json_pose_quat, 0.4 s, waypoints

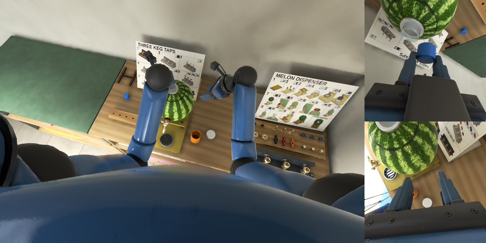R 525 -67 325, 25 48 -84, 88 -48 -2, 50. L 508 132 395, 53 14 -83, -35 93 -6, 35. Base. Camera 89 5 962, 40 4 -91, 9 -100 0
{"right": {"position": [0.525, -0.067, 0.325], "rotation": [0.149, -0.827, -0.488, -0.236], "gripper": 0.050}, "left": {"position": [0.508, 0.132, 0.395], "rotation": [0.287, -0.180, 0.941, 0.021], "gripper": 0.035}, "base": [0.000, 0.000, 0.000]}

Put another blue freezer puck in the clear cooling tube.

{"left": {"position": [0.510, 0.094, 0.384], "rotation": [0.281, -0.048, 0.958, 0.015], "gripper": 0.030}}
